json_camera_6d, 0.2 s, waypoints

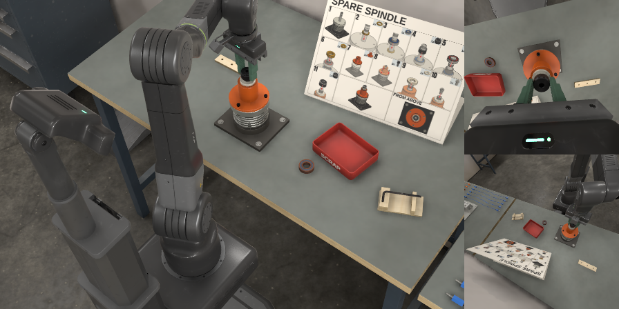R 40 -218 1627, 8 61 78, -70 -53 49, 33. Base. Camera 1349, -9 -62 -78
{"arm": {"position": [0.040, -0.218, 1.627], "rotation": [-0.713, 0.587, -0.383, -0.696, -0.528, 0.488], "gripper": 0.033}, "base": [0.000, 0.000, 0.000]}

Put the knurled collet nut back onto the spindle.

{"arm": {"position": [0.039, -0.216, 1.628], "rotation": [-0.966, 0.241, -0.092, -0.245, -0.748, 0.617], "gripper": 0.000}, "base": [0.000, 0.000, 0.001]}
